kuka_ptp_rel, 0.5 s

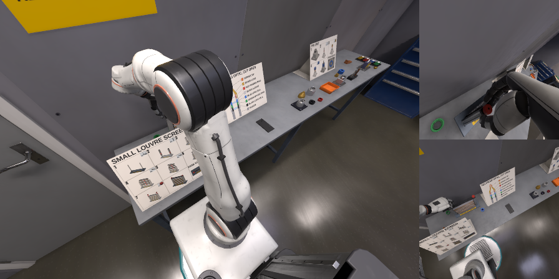R joints -9 15 101 -62 72 75, 643 -32 233, -1 0 -100, 41 -91 0, 34, tips 21 39 177, 34 94 178, 9 95 178, -14 57 93, -30 56 84. Torso joints 538. Base. Head -34 52. Camera 4 115 778, 51 -34 -79, -56 -83 0

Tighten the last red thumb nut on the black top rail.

PTP_REL {A1 7.12, A2 -8.38, A3 10.78, A4 17.49, A5 -31.10, A6 -30.54}
